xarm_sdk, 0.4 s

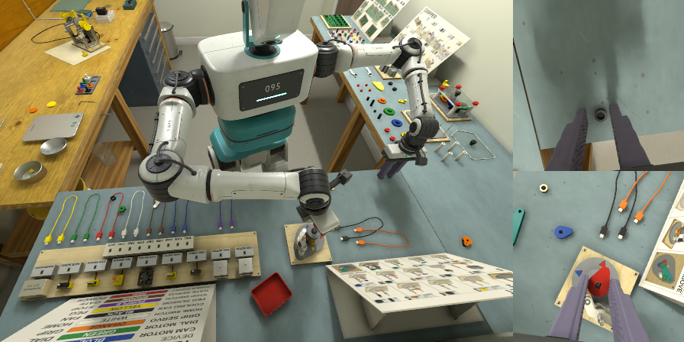R 488 5 149, 1 31 -95, 100 -1 1, 27. L 387 423 30, 0 0 -100, -31 -95 0, 30. Base. Camera 663 -285 782, -53 25 -81, 40 92 2
right.set_servo_cartesian([488.4, 4.9, 149.5, 179.7, -18.1, 89.5])
right.set_gripper_position(183)
left.set_servo_cartesian([387.4, 422.5, 29.6, -179.8, 0.1, -17.9])
left.set_gripper_position(197)
base.move(0.0, 0.0, 0.0)

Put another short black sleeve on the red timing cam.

right.set_servo_cartesian([487.0, 6.1, 143.3, 179.7, -18.1, 89.5])
right.set_gripper_position(5)
left.set_servo_cartesian([387.5, 422.5, 29.9, -179.8, 0.0, -17.9])
